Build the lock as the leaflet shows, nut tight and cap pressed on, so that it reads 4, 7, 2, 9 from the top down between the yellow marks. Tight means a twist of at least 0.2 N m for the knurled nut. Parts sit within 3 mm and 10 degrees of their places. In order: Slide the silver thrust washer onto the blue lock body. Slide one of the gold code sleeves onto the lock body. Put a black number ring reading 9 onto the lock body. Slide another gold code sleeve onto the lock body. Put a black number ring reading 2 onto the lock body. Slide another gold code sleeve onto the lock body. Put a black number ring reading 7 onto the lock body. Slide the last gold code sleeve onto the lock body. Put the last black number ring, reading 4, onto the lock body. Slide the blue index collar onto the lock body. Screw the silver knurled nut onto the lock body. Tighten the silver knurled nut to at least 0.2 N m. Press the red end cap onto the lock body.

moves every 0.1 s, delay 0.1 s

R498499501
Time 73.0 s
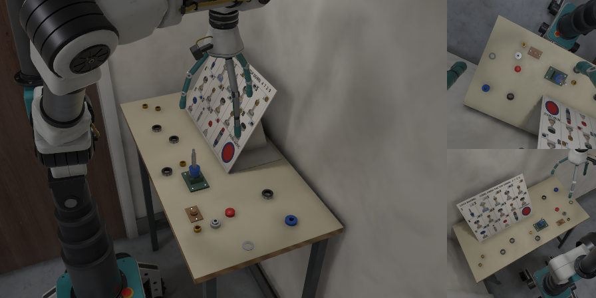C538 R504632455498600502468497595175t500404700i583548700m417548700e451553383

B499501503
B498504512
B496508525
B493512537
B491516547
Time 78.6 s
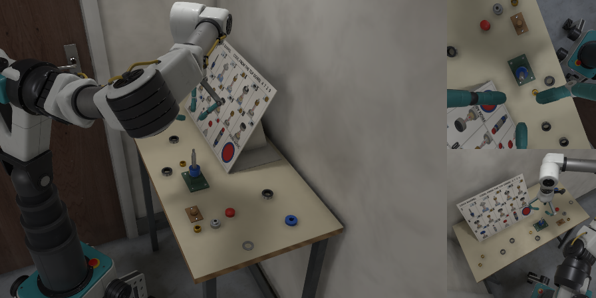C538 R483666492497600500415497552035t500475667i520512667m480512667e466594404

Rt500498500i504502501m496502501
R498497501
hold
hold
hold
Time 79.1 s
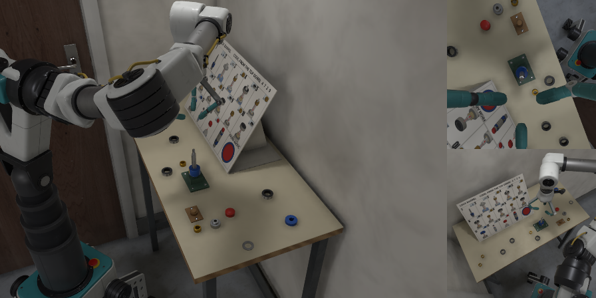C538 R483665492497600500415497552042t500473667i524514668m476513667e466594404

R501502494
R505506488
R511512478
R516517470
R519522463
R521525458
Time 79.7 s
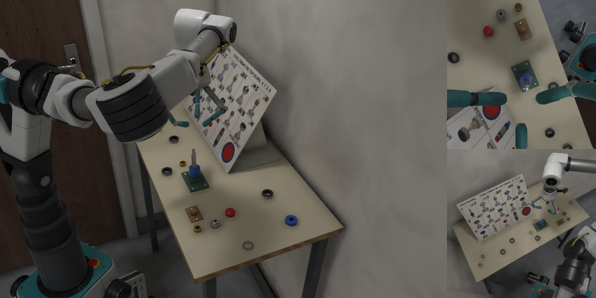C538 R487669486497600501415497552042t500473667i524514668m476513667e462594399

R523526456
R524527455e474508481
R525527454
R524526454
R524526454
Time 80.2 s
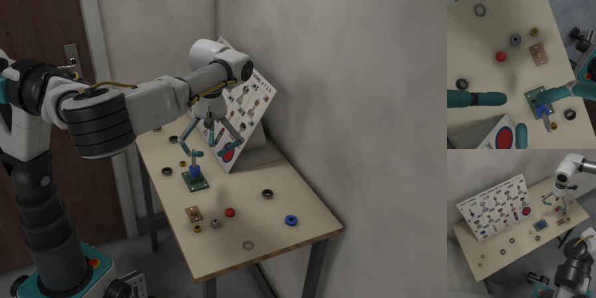C538 R497681468497600501415497552042t500473667i524514668m476513667e450597391

R523526455
R523527454e489510491
R523527455
R523527454
R524527455
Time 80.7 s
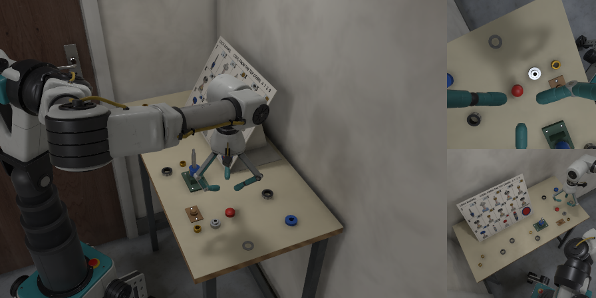C538 R509694446497600501415497552042t500473667i524514668m476513667e443600386

R524528456e502515495
R523530459
R517533469
R510535480
R503529490
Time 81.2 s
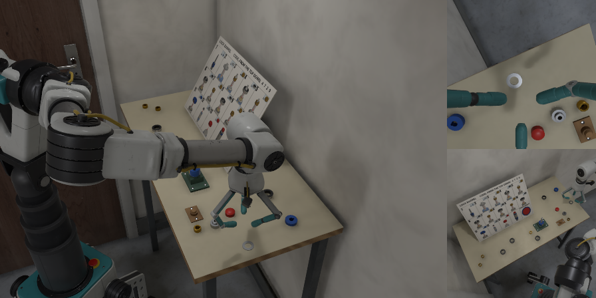C538 R519707429497600501415497552042t500473667i524514668m476513667e444606384

R500521496
R499511499
hold
hold
hold
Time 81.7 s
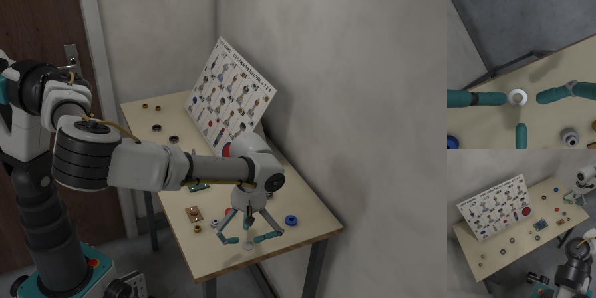C538 R519715428497600501415497552042t500473667i524514668m476513667e445607384

hold
R500500500
R501501500
R502504500e507509501
R503507501
R502509501
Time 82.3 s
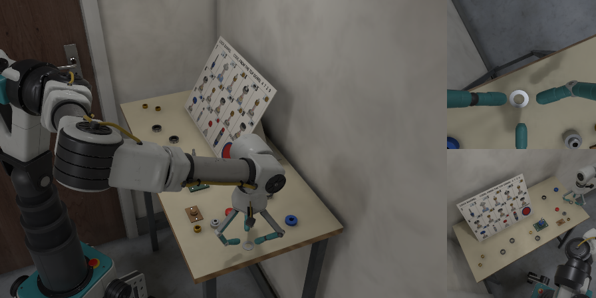C538 R520716427497600500415497552042t500473667i524514668m476513667e446608384

R502508501
R501506501
R500504500
hold
hold
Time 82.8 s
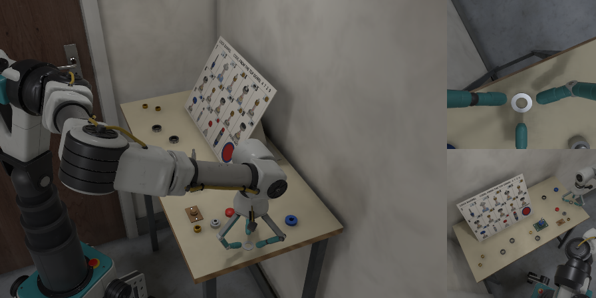C538 R521719428497600501415497552042t500473667i524514668m476513667e447609385

hold
R499499501
hold
R499500501
hold
R499500500
R499500500
hold
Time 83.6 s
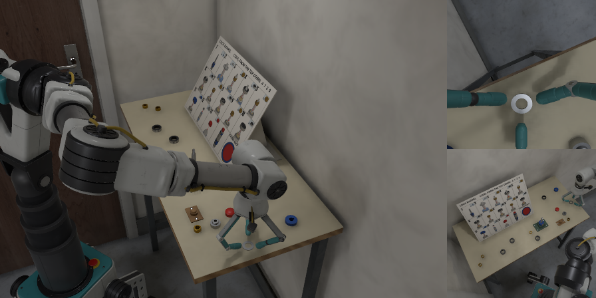C538 R521720428497600501415497552042t500473667i524514668m476513667e447610385

R499500501
R499500501
R499500501
R499500501
R499500500
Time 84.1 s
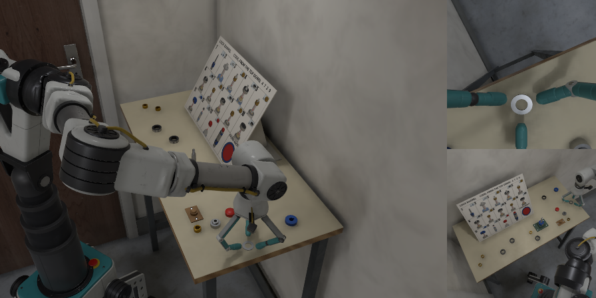C538 R521720428497600501415497552042t500473667i524514668m476513667e448610385

R499500500
R499500500
hold
R499499501
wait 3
R499500501
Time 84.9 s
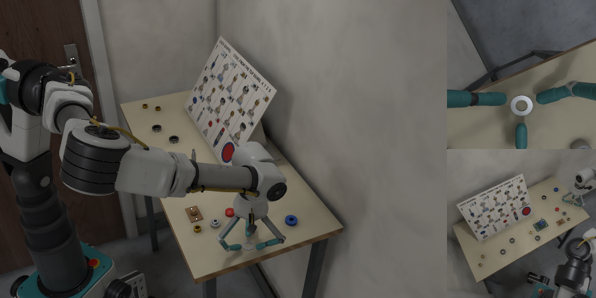C538 R521721428497600501415497552042t500473667i524514668m476513667e448610385

hold
hold
R499500500
R499500500
hold
R499500501
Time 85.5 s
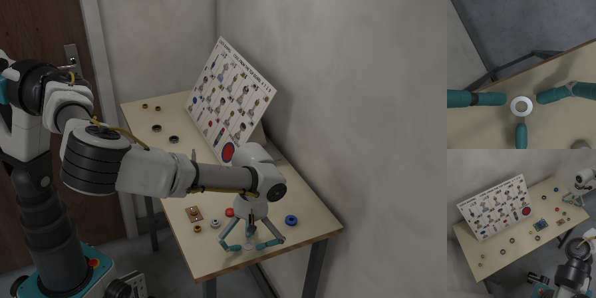C538 R521722427497600500415497552042t500473667i524514668m476513667e448610385

R499500501
R499501501
hold
hold
R499500500
R499500500
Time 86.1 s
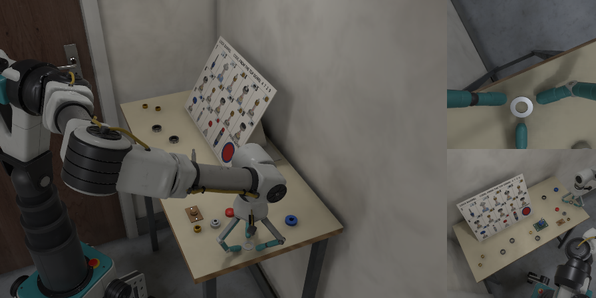C538 R521722428497600501415497552042t500473667i524514668m476513667e448610385

R499501500
hold
R499500501
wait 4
R499500500
hold
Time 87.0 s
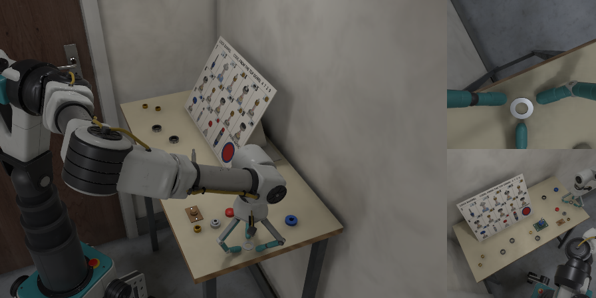C538 R521723428497600501415497552042t500473667i524514668m476513667e449610385

R499501501
hold
R499500501
R499500500
R499500500
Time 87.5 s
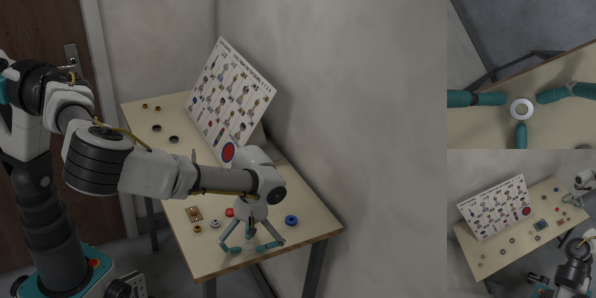C538 R521724428497600501415498552041t500473667i524514668m476513667e449610385

hold
hold
Rt500499501
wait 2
Rt500504501i495498500m504498500
hold
Rt500505500i495497500m504498500
Rt500505500i496497500m504498500
Rt500505500i496497500m504498500
